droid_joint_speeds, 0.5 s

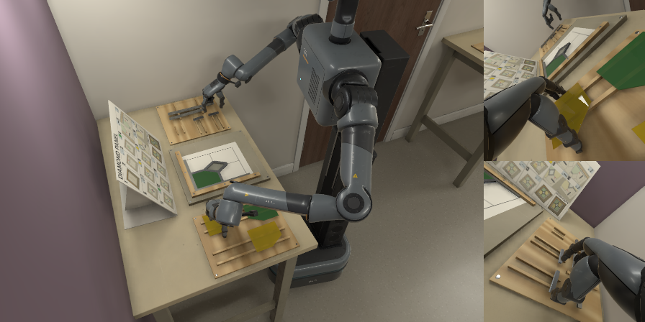R joints -23 66 -14 125 26 -42 38, 437 -342 58, 2 1 -100, 99 12 2, 41, tips 17 7 124, 27 86 125, 6 44 75, -13 40 67. L joints 11 59 -30 103 87 -55 -62, 494 259 16, 11 0 -99, -21 98 -2, 96, tips 17 9 123, 29 -103 124, 6 -104 124, -13 -40 66. Torso joints 799. Base. Camera 539 942 1061, -12 -67 -73, -98 18 0

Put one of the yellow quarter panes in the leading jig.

[-0.02, -0.02, 0.03, -0.01, -0.02, -0.02, 0.03, 0.57, 0.000, 0.000, 0.000, 0.000, 0.000, 0.000, 0.000, 0.000, 0.000, 0.000, 0.000, 0.000, 0.00, 0.00, 0.00, 0.00, 0.00, 0.00, 0.00, 0.06, 0.000, -0.011, 0.000, -0.001, 0.014, 0.000, 0.000, 0.010, 0.000, 0.000, 0.000, 0.000, 0.000, 0.000, 0.000, 0.000]
